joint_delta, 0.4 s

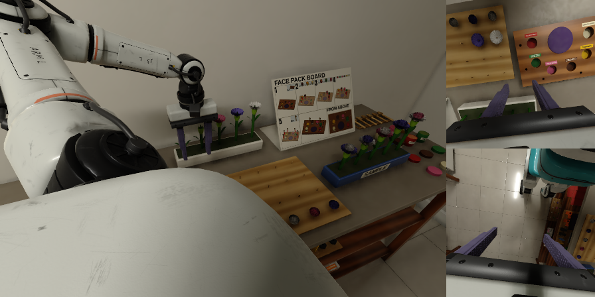R joints 99 42 -62 119 -65 115 -95, 331 -169 373, 0 0 -100, 0 100 0, 128. L joints 51 120 -74 108 -77 66 -102, 212 595 166, 0 0 -100, -100 0 0, 64. Torso joints 402. Base. Head 69 39. Camera 101 80 603, 28 72 -63, 93 -36 0

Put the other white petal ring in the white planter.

L455425536618407469712500 B500500500
